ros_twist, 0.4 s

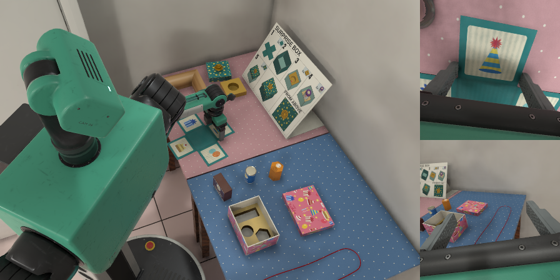R 487 -72 1024, 36 93 -7, 93 -35 7, 110. L 65 629 772, 0 0 -100, 82 -57 0, 96. Base. Camera 450 -273 2010, -25 55 -80, 91 41 0

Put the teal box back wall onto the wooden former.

right_twist: {linear: {x: 0.001, y: 0.002, z: 0.000}, angular: {x: 0.00, y: 0.00, z: 0.00}}
right_gripper: {position: 0.110}
left_twist: {linear: {x: 0.000, y: 0.000, z: 0.090}, angular: {x: -0.03, y: 0.00, z: 0.00}}
left_gripper: {position: 0.085}
cmd_vel: {linear: {x: 0.000, y: 0.000}, angular: {z: 0.000}}
